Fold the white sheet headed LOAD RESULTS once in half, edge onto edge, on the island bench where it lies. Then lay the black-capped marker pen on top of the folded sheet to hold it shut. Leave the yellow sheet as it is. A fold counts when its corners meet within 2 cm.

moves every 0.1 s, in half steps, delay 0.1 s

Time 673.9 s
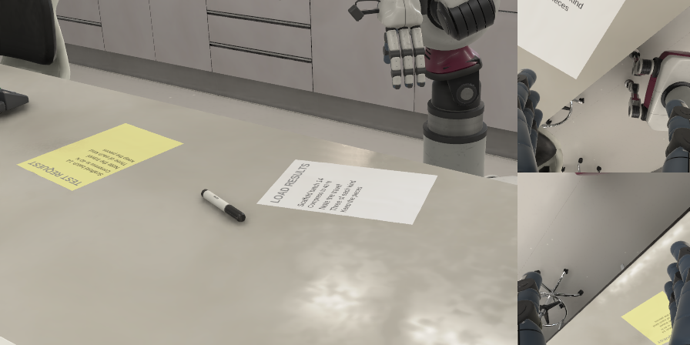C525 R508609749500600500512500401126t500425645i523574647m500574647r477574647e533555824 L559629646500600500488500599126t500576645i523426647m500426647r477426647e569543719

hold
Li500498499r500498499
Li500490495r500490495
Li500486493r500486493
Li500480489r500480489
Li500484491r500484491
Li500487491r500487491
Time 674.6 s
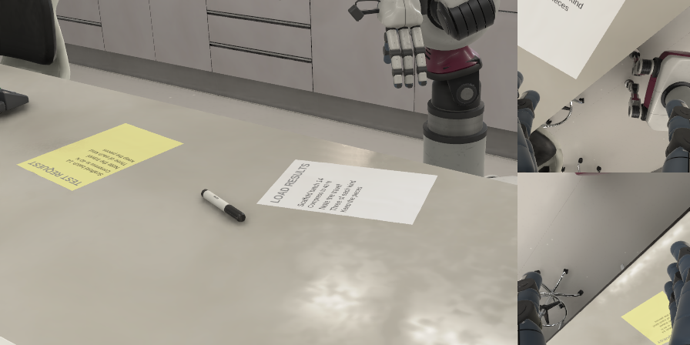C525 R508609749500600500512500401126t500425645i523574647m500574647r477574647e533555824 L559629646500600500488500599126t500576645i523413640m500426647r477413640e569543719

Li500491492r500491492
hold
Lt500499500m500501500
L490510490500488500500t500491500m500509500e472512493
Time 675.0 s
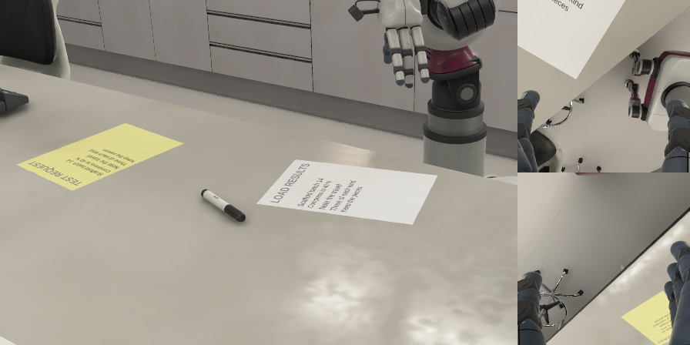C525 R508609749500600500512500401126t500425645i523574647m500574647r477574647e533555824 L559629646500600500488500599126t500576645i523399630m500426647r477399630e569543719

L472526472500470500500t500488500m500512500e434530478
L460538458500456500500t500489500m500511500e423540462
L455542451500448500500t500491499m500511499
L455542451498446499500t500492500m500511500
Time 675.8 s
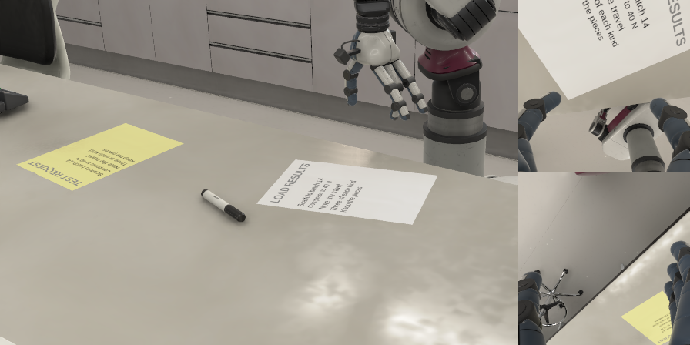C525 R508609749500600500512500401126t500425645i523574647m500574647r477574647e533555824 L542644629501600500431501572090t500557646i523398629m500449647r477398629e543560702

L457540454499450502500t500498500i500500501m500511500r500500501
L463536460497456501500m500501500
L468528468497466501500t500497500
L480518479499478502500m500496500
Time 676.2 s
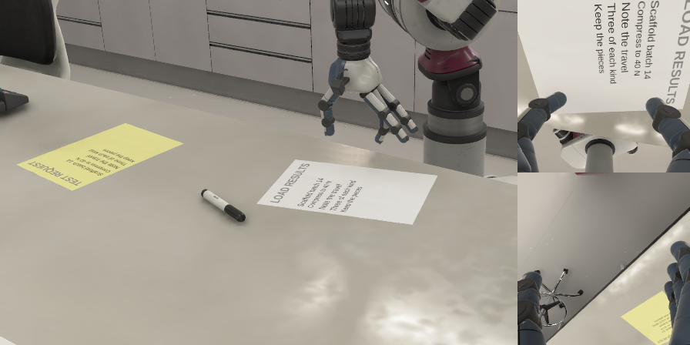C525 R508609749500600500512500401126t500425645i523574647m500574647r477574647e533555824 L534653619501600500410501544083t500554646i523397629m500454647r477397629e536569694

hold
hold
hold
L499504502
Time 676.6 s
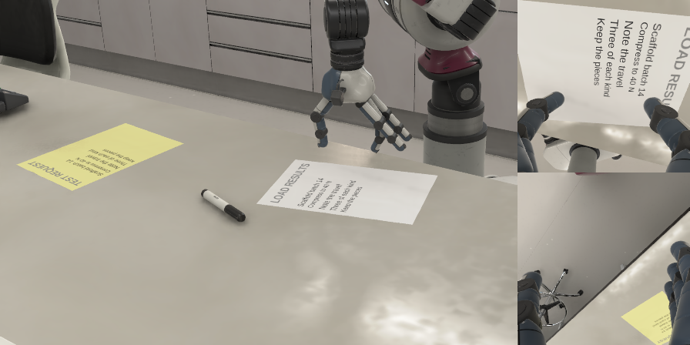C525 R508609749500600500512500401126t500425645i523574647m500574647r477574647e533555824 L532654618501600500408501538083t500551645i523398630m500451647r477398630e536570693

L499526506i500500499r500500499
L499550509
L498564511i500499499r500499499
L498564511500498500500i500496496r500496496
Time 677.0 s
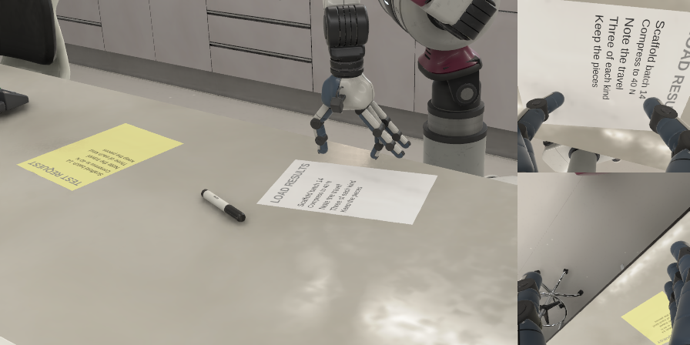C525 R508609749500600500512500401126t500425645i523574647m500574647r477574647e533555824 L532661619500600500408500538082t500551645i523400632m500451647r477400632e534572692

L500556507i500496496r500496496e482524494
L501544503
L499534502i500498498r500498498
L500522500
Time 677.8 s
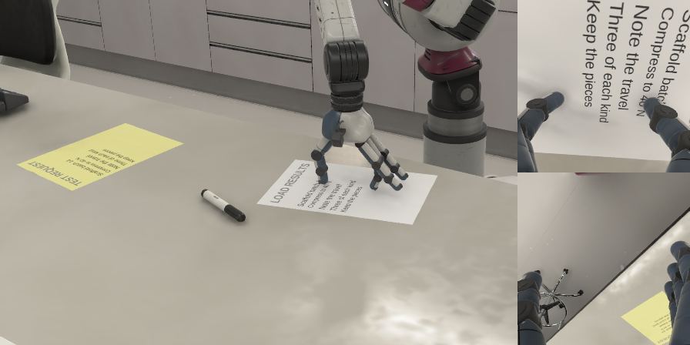C525 R508609749500600500512500401126t500425645i523574647m500574647r477574647e533555824 L532675620501600500407501538082t500551645i523401632m500451647r477401632e531577690

L500506500
L500508500
L500508500
L500506500
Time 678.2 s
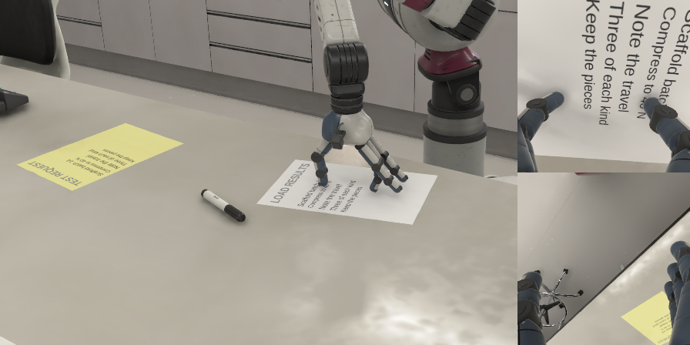C525 R508609749500600500512500401126t500425645i523574647m500574647r477574647e533556824 L532676620501600500407501538082t500551645i523401632m500451647r477401632e531578689

L500506500
L500508500t500499499
hold
hold
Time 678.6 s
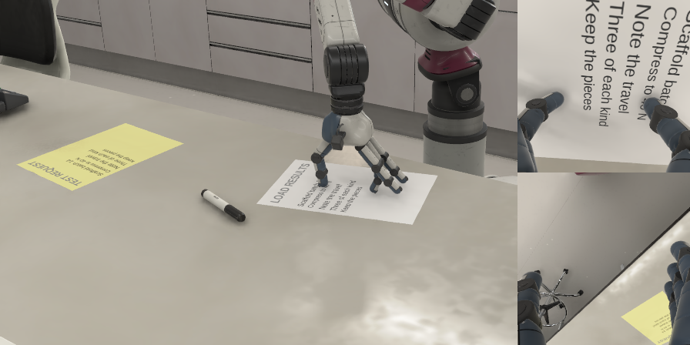C525 R508609749500600500512500401126t500425645i523574647m500574647r477574647e533555824 L532676620500600500407501538083t500551645i523401632m500451646r477401632e531578689

hold
hold
Lt500494500m500506500
hold
hold
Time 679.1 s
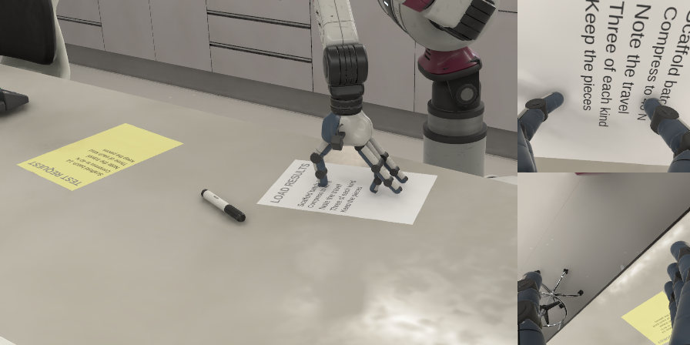C525 R508609749500600500512500401126t500425645i523574647m500574647r477574647e533556824 L532676620501600499407501538082t500551644i523401632m500451646r477401632e531578689

Lm500506501
Lm500506501
Lt500502501
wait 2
L499506502m500505500
Lm500505500
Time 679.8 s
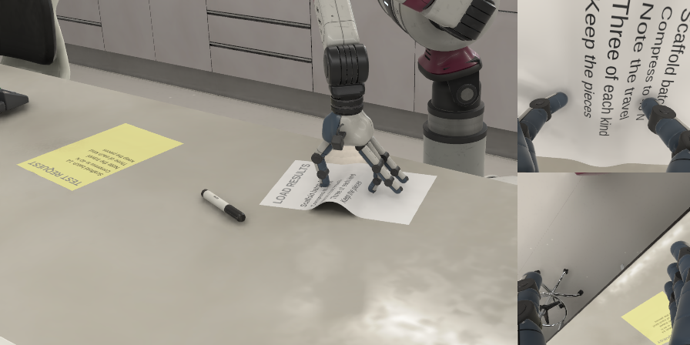C525 R508609749500600500512500401126t500425645i523574647m500574647r477574647e533556824 L532676620501600500407501538076t500550645i523401632m500456646r477401632e531578689

Lt500496500m500505500
Lt500490500i500500499m500513499r500500499
Lt500484499i500503502m500521498r500503503
Lt500484499i500506504m500521497r500506504
L501506498t500483498i500505504m500518497r500506504
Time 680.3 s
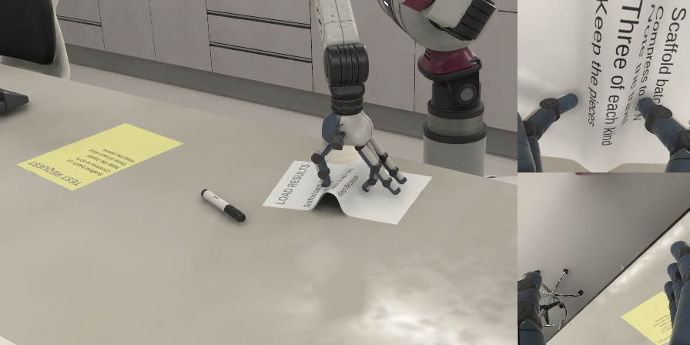C525 R508609749500600500512500401126t500425645i523574647m500574647r477574647e533556824 L532676620500600500407500538049t500540645i523407637m500473645r477404635e531578689

Lt500483498i500503502m500514497r500506504
Lt500484498i500501501m500512498r500507504
L500506500t500486498m500510498r500507504
Lt500488498i500502501m500509498r500507504
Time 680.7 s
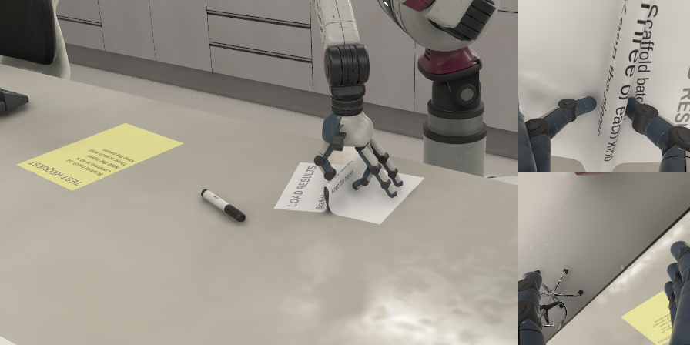C525 R508609749500600500512500401126t500425645i523574647m500574647r477574647e533556824 L532677620500600500407500537019t500524642i523410639m500488642r477413640e531578689

Lt500490498i500501501m500508498r500507504
Lt500492499m500507499r500507504
Lt500493500i500502501m500506499
Lt500494500i500501501m500506499
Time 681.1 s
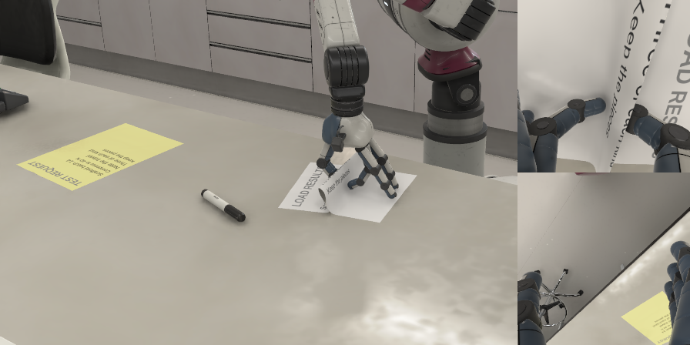C525 R508609749500600500512500401126t500425645i523574647m500574647r477574647e533555824 L532677620500600500407500537002t500515641i523411640m500495641r477419644e531578689

Lt500494500m500505499
Lt500494499i500502501m500506498r500501500
Lt500493499i500501500m500507498
L500498500m500508497r500501500
L500480500i500502501
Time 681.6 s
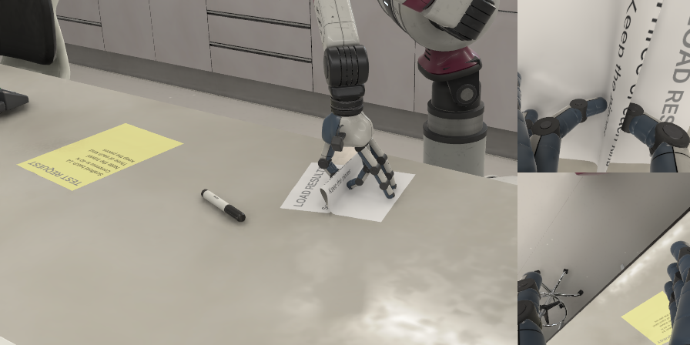C525 R508609749500600500512500401126t500425645i523574647m500574647r477574647e533555824 L532677620500600500407500538000t500512642i523414642m500496642r477422645e531578689

L503458499498502496500t500492497i500504502m500510496
L510438499494502487500t500492497i500505503
L516428496491500479500
L522428490489500471500i500503501
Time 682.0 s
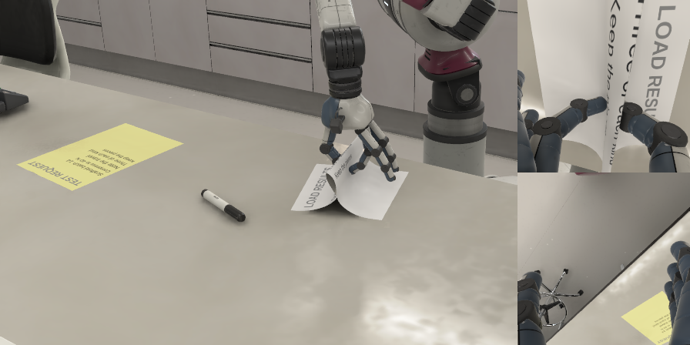C525 R508609749500600500512500401126t500425645i523574647m500574647r477574647e533555824 L533667620506600497408507538000t500512643i523417643m500496643r477422645e532576693

L526432487488500465500t500491497i500501500m500511496
L529434487486500464500e478532538
L530440488484500463500i500502501m500511495e479534532
L528458488484500463500t500490496i500503501m500512494e479538520
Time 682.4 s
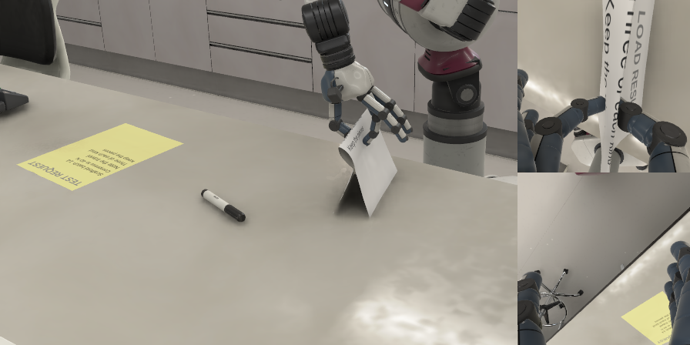C525 R508609749500600500512500401126t500425645i523574647m500574647r477574647e533556824 L540652617530595487413533536000t500512644i523419644m500496643r477422645e529579701

L526476487486500464500e478544517
L525492489486500464500
L522500490484500463500
L522504490484500463500
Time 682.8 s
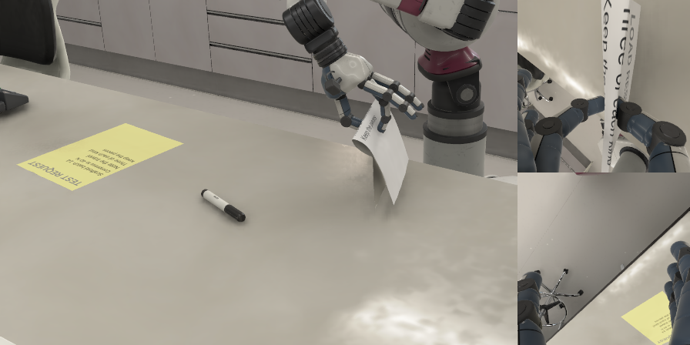C525 R508609749500600500512500401126t500425645i523574647m500574647r477574647e533556824 L546647614556579477427561530000t500512644i523423645m500496643r477422645e523591706

L519508490486500464500t500490496
L512518495486500464500
L499532502487500467500
L475548511491500476500
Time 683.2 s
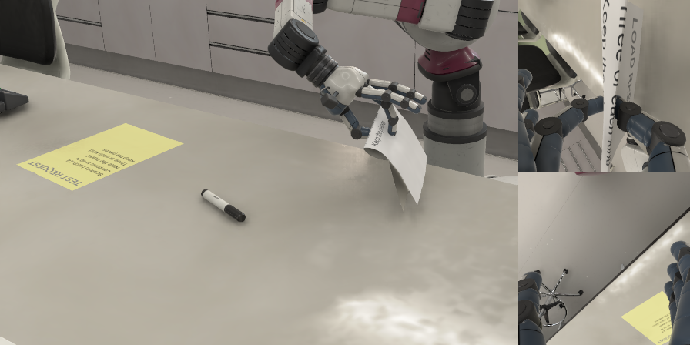C525 R508609749500600500512500401126t500425645i523574647m500574647r477574647e533555824 L550649613573562470443578524000t500512644i523422645m500496643r477422645e520602708

L458562517495500488500
L451568520499500497500
L454564519501500505500
L463556516504500509500
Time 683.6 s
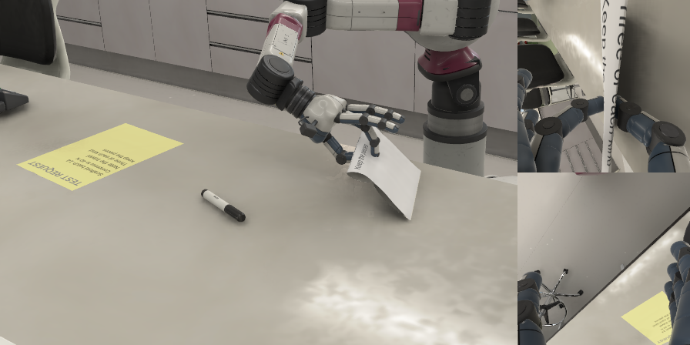C525 R508609749500600500512500401126t500425645i523574647m500574647r477574647e533555824 L540663617577556468448583521000t500512644i523422645m500496643r477422645e518616710

L475548511505500512500
L484540507505500512500e499508497
L491528504504500509500e500508500
L495514501
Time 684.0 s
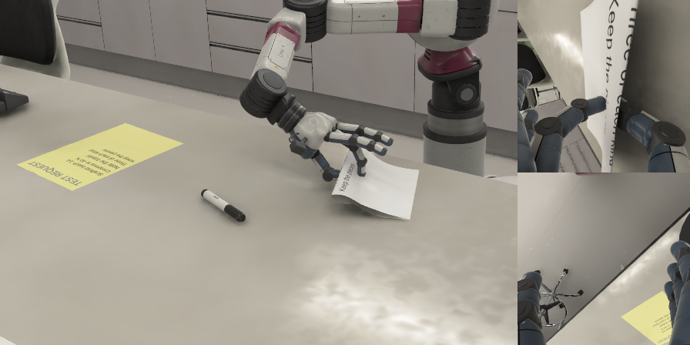C525 R508609749500600500512500401126t500425645i523574647m500574647r477574647e533555824 L536672619573562470443579523000t500512644i523422645m500496643r477422645e518618710

hold
L500500500
hold
L500500500501500503500
L503498499505500512500t500497498i500493497m500503498r500494497
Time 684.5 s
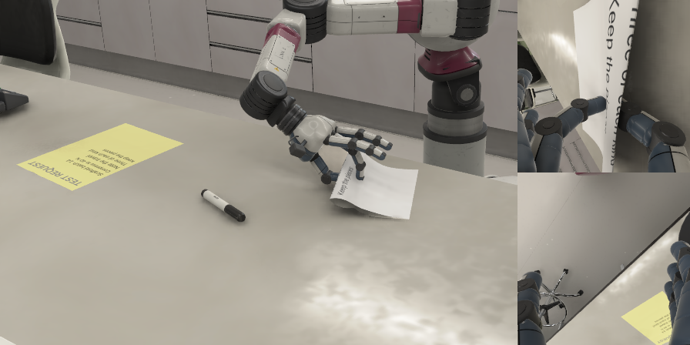C525 R508609749500600500512500401126t500425645i523574647m500574647r477574647e533556824 L535673619572563471441577524000t500512644i523422645m500496643r477422645e518618710

L505498499509500524500t500510501i500486492m500487502r500484491
L506498497512500530500t500519501i500479487m500476503r500483490
L506498497512500530500t500520501m500474503r500486491
L506498497512500530500t500514501i500489492m500482502r500488491
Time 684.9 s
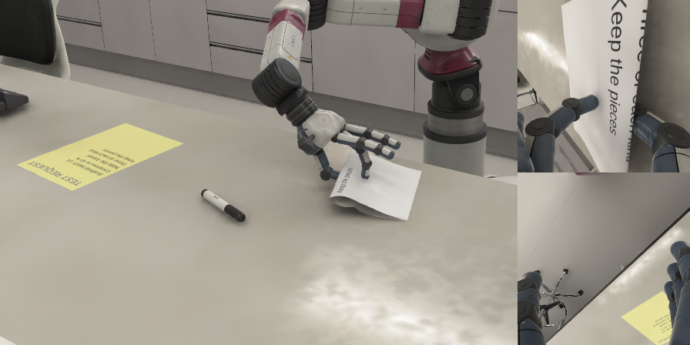C525 R508609749500600500512500401126t500425645i523574647m500574647r477574647e533555824 L536673618558578476428562530029t500525645i523404635m500478646r477407636e519607708

L505498499512500530500i500493494m500492500r500491493
L505498499512500530500t500505500
L506498497512500530500
L506500497512500530500t500502500i500499499
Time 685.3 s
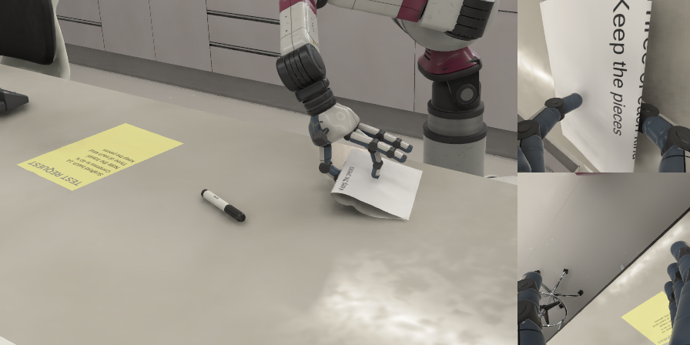C525 R508609749500600500512500401126t500425645i523574647m500574647r477574647e533556824 L537673618538591484416541534044t500532645i523398629m500470646r477398630e522594702

L506498497512500530500t500500501
L506498497512500530500t500499500
L505498499512500530500e528452461
L488496505510500522500
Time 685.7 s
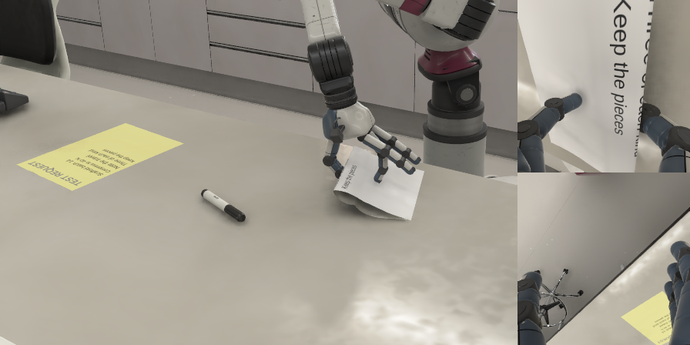C525 R508609749500600500512500401126t500425645i523574647m500574647r477574647e533556824 L538673618519598492410521537045t500532645i523398629m500470646r477398629e526585696

L470488512505500515500
L454476519505500515500
L446464522505500515500
L458454517506500510500
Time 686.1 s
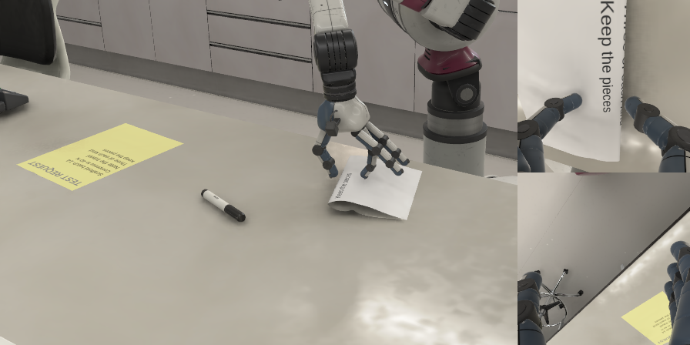C525 R508609749500600500512500401126t500425645i523574647m500574647r477574647e533555824 L530669621507600497408507538044t500531645i523398629m500470646r477398629e529579695

L472450512503500506500
L482454508501500505500
L488464505
L495480501502500501500
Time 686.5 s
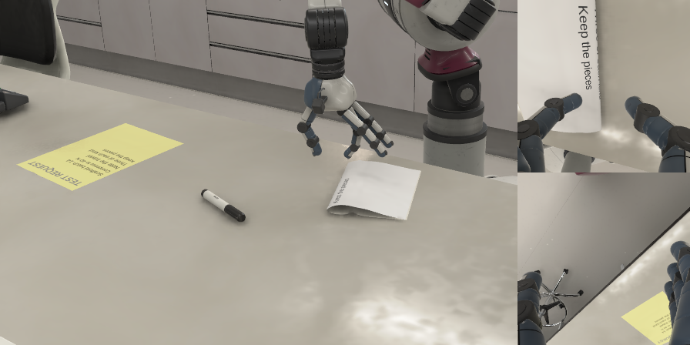C525 R508609749500600500512500401126t500425645i523574647m500574647r477574647e533555824 L524658623502600499407502538044t500531645i523398629m500470646r477398629e533573698

L497494501
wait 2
Lt500501500
Lt500507502m500494502
Lt500519504m500480504
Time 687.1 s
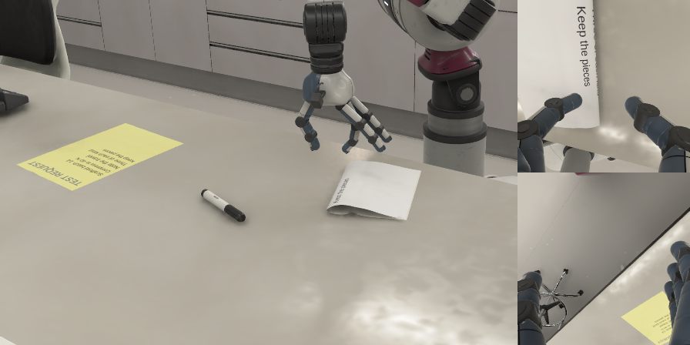C525 R508609749500600500512500401126t500425645i523574647m500574647r477574647e533555824 L524657624502600499408502538044t500532645i523398629m500470646r477398629e533572698

Lt500536502m500467502
Lt500538499m500466499
Lm500473497
hold
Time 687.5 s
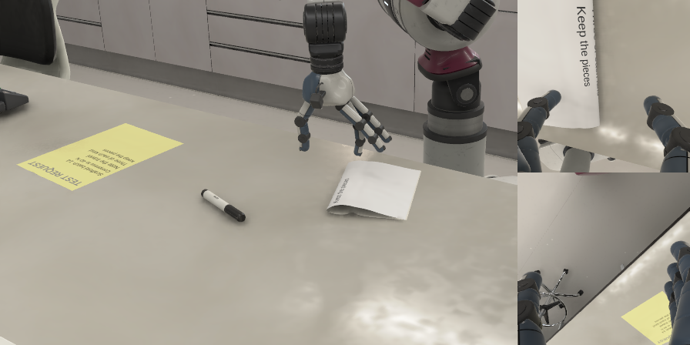C525 R508609749500600500512500401126t500425645i523574647m500574647r477574647e533555824 L524657624502600499408502538110t500564648i523398629m500437649r477398629e533572698

Lt500508497m500493498
hold
L496500500t500498499m500504500
L471502495496496500500t500489500m500511500
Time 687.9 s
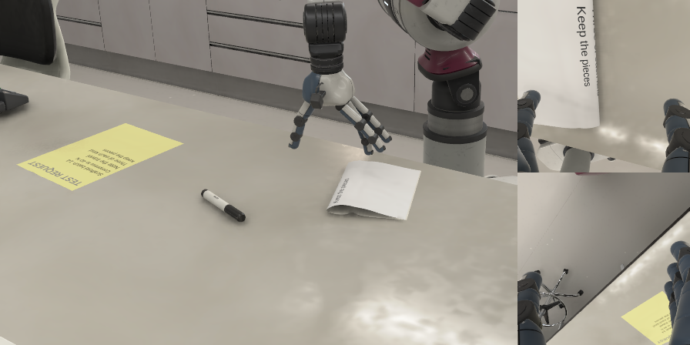C525 R508609749500600500512500401126t500425645i523574647m500574647r477574647e533555824 L524657624502600499408502538126t500574646i523398629m500427647r477398629e533572698

L444502488490490501500t500489500m500512500
L427504486488486500500t500490499m500510499e476538509
L423504485487486499500t500492499m500510499e475542511
L421504484486486501500t500494499m500511499e476542505
